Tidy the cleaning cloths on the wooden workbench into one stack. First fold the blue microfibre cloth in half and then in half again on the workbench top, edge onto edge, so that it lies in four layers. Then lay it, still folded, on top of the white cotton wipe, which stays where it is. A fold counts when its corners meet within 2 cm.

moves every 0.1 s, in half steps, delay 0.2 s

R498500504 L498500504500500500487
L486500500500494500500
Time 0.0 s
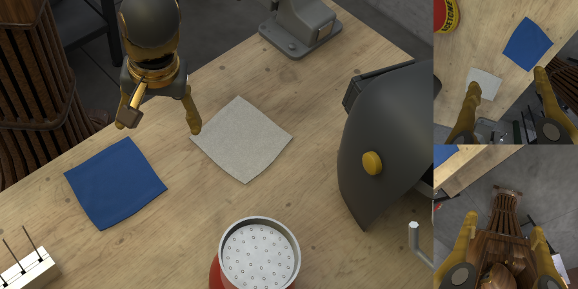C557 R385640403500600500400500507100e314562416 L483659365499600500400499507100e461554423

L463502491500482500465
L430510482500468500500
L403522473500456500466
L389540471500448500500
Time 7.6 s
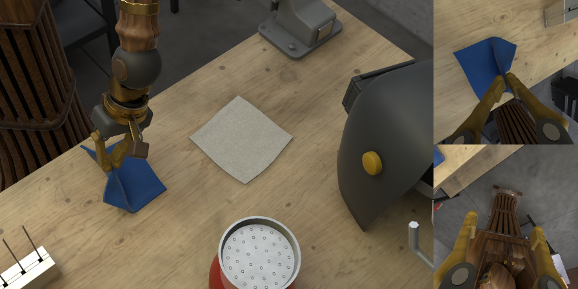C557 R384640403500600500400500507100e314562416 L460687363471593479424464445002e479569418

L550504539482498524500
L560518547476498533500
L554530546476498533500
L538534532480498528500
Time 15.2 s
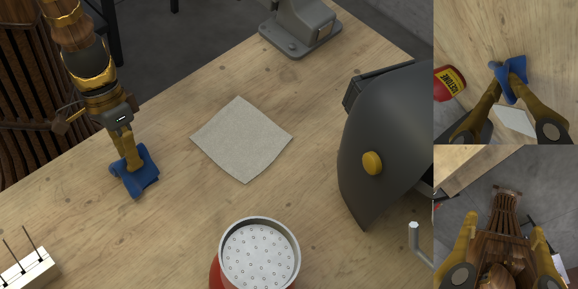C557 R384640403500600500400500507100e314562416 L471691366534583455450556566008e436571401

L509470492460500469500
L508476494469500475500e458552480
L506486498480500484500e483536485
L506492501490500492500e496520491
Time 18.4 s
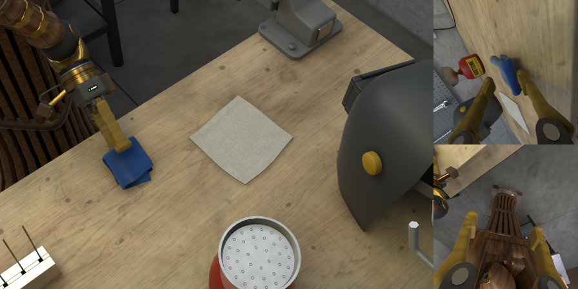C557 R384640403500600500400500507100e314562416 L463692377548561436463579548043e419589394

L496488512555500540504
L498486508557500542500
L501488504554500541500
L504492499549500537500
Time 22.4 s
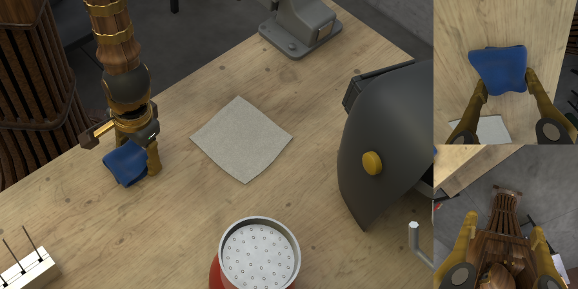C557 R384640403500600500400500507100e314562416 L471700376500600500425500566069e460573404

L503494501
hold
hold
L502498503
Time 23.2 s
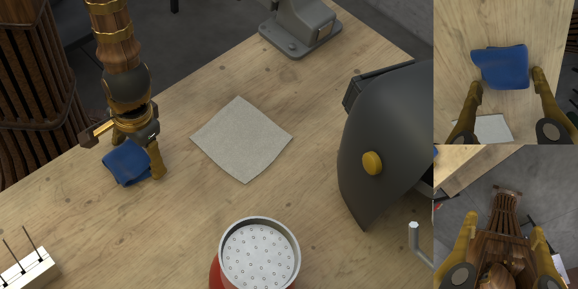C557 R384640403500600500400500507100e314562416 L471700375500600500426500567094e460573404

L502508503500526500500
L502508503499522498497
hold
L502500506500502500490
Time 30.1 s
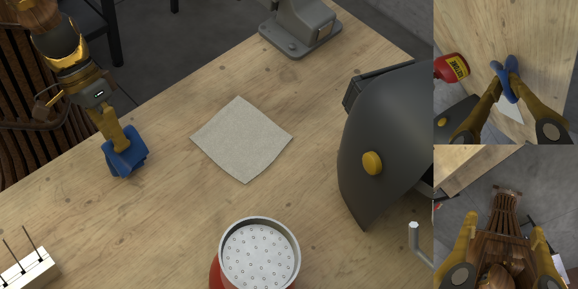C557 R384640403500600500400500507100e313562416 L464687372541581458444558558008e422569404

hold
hold
L526496509
L553494515500498500500
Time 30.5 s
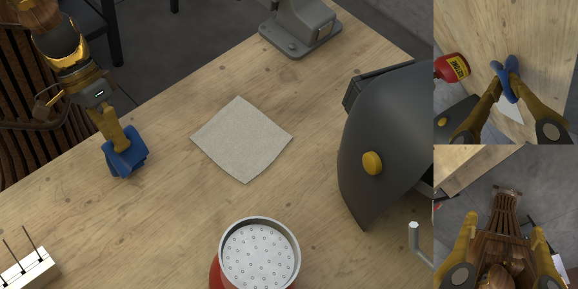C557 R384640403500600500400500507100e313562416 L464687372541581458444559558008e422569404

L587492522500496500500
L609490526499496498500e601502493
L621490530499496498500
L626490531499494498500
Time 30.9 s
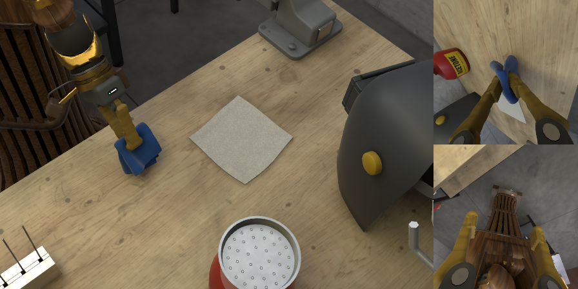C557 R384640403500600500400500507100e313562416 L474686374541581458443558557008e436567403

L626492531
L626494531499496498500
L625498529499496498500
L624504531501494497500
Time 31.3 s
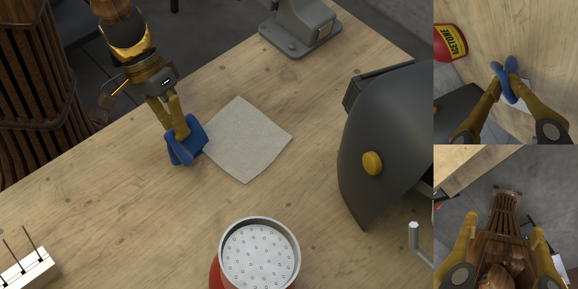C557 R384640403500600500400500507100e313562416 L496685379542581459441559556008e459566408

L618520529e586538517
L605534528e580550512
L565542526e553554493
L521540524e516550473
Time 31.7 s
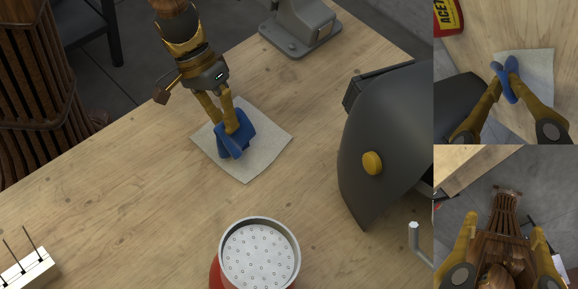C557 R384640403500600500400500507100e313562416 L518687384543581460440559555008e477570415

L490532521e492540462
L480524521e483532463
L487514516e482524469
L493508514e482518473
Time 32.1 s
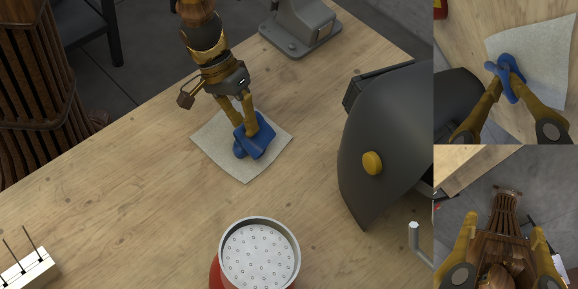C557 R384640402500600500400500507100e313562416 L522694387544581461440559555008e482576414

Le484512477
L499500506
hold
hold
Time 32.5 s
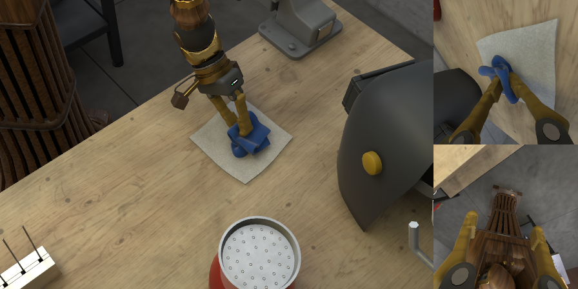C557 R384640402500600500400500507100e313562416 L520696389544581460440559554008e482577413

hold
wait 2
L502496503
hold
hold
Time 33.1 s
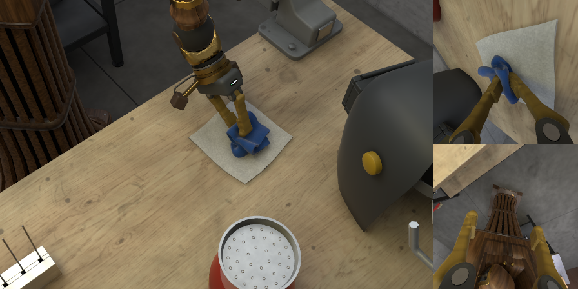C557 R384640403500600500400500507100e313562416 L520696389544581460440559554008e482577413

L503496505
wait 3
L499496506501500502507
L497492509502500503515
L495488511504500507500
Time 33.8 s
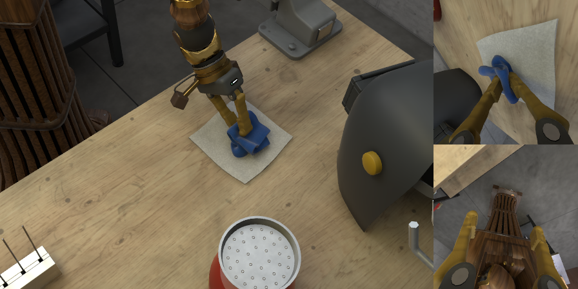C557 R384640402500600500400500507100e313562416 L520696389544581461440559555011e482577413

L493486512507500507511
L490482514508500509500
L487474516511500512534
L486454519516500516500
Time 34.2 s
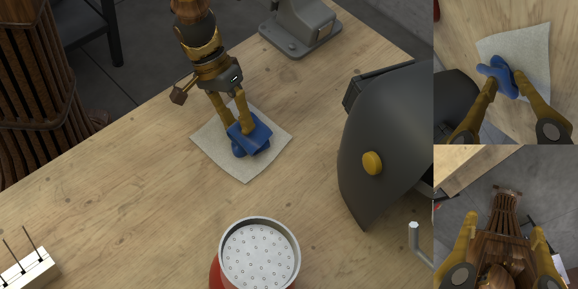C557 R384640403500600500400500507100e313562416 L518694390540584464438554557033e481573416

L487434521520500523540
L487420521524500525531
L487416521525500527518
L487420521524500525500
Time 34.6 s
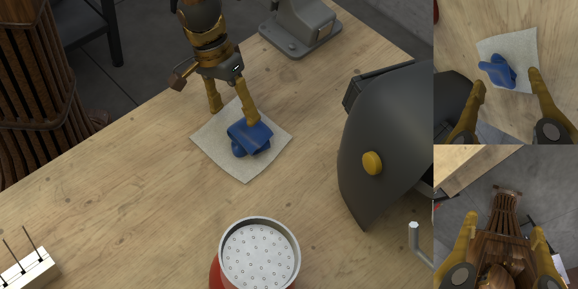C557 R384640403500600500400500507100e313562416 L515684393529592473432539562093e480562427

L489428517519500521500
L491442516513500513500
L493456512
L498474508
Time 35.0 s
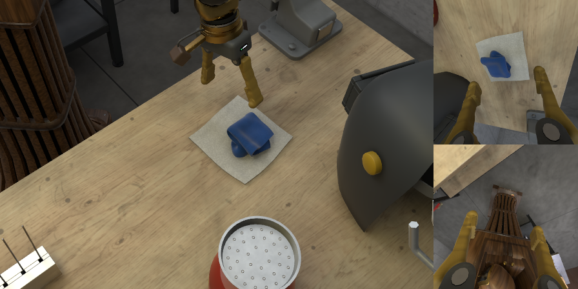C557 R384640403500600500400500507100e313562416 L513672395516597485428522566100e479553439

L501486504
hold
hold
hold
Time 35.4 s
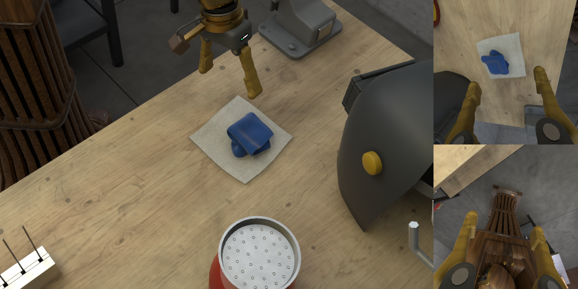C557 R384640403500600500400500507100e313562416 L513669396516598486428521566100e477552441

L507514500500500500463
L514532496499500498460
L523554492496500498460
L528568488496500498460
L530576487496500498477
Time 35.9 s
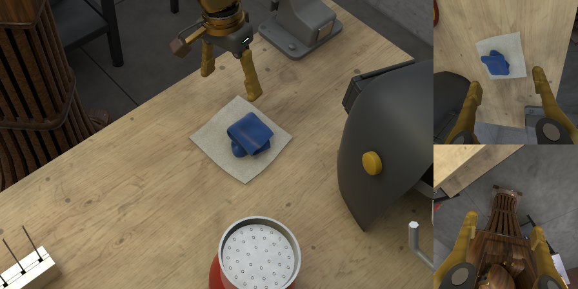C557 R384640403500600500400500507100e313562416 L514672395516598486428521566079e480555438

L528576488498500497500
L522566493
L511554498
L504540502
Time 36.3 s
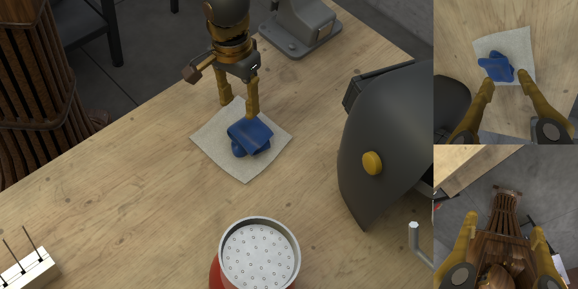C557 R384640403500600500400500507100e313562416 L519686392517597484428523566046e487566430

L501530504
R501498504 L501522504
L501514504
hold
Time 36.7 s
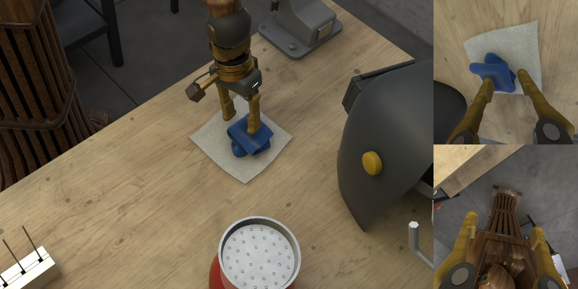C557 R384640403500600500400500507100e313562416 L519694392518597484428524565046e489571427

hold
hold
L506496501498500497496
L508494497495500496488
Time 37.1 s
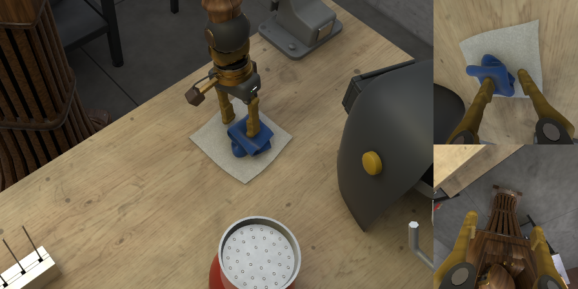C557 R384640403500600500400500507100e313562416 L519695392518597484428524565046e490572426

L509494496493500493500
L509494496491500489479
L511494498486500483500
L509496496481500479470
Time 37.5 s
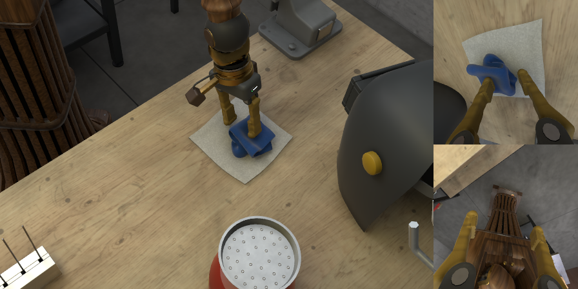C557 R384640403500600500400500507100e313562416 L520695391520596481429528565046e489572425

L509496496476500475500
L509496496475500473473
L509494499478500474500
L507494500480500477500
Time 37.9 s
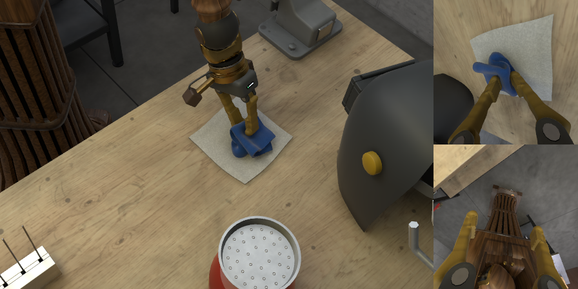C557 R384640403500600500400500507100e313562416 L522695389533590470434544560013e484573419

L504496502487500484500e477526462
L502496503492500491500
L502486503493500493500
L502472503491500489500
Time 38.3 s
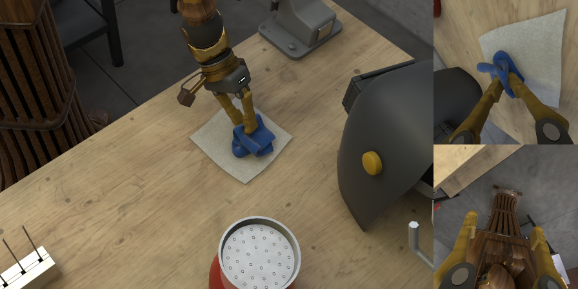C557 R384640403500600500400500507100e313562416 L523694389543581461440558555007e482576415

L506456501488500486500
L509446496487500484500
L517450486487500484500
L523458477487500484500
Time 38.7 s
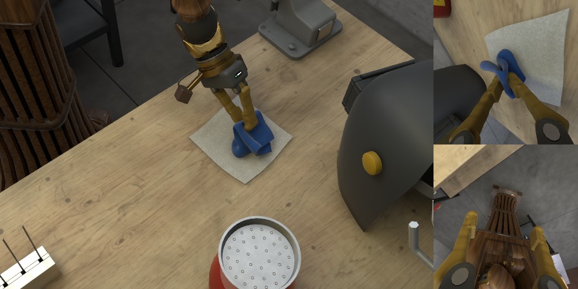C557 R384640403500600500400500507100e313562416 L523689388548576457443565551007e479573415

L529476468487500487500
L531492467491500489500
L528504474
L521508484498500497500
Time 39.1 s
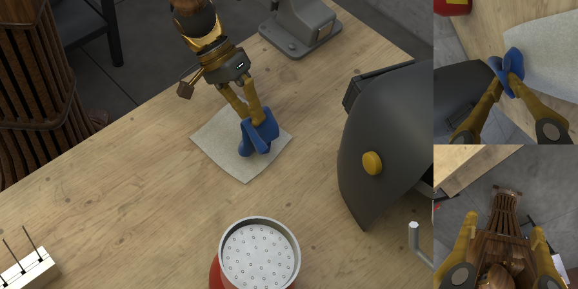C557 R384640403500600500400500507100e313562416 L527683383554569451449573546007e477573413

L512504492
hold
L502498503
hold
